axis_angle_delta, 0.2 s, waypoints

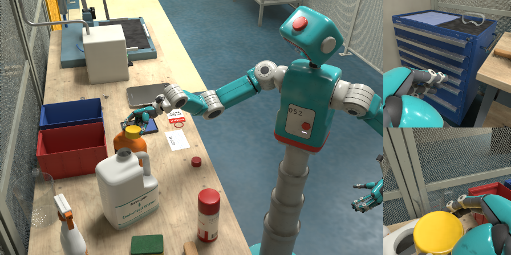R 476 -388 299, 84 11 -53, 13 -99 0, 42, tips 10 5 82, 16 57 83, 4 57 82, -7 26 38, -14 27 35. L 266 236 172, 14 -81 -57, -98 -17 0, 63, tips 10 8 81, 14 -70 82, 3 -70 83, -8 -70 80, -19 -69 68. Camera 1174 227 988, -69 -41 -60, -51 86 0

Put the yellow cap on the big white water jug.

right position: 0.8 0.1 -0.1; rotation: 0.44 -0.70 0.57 1.8; gripper: 2.7; thumb: 0.1 1.6 -0.2; index: -0.1 -0.7 0.0; middle: 0.0 -0.9 -0.2; ring: 0.0 0.1 -0.1; little: 0.0 0.1 -0.1
left position: 0.0 0.0 0.0; thumb: 0.0 0.0 0.0; index: 0.0 0.0 0.0; middle: 0.0 0.0 0.0; little: 0.0 0.0 0.0
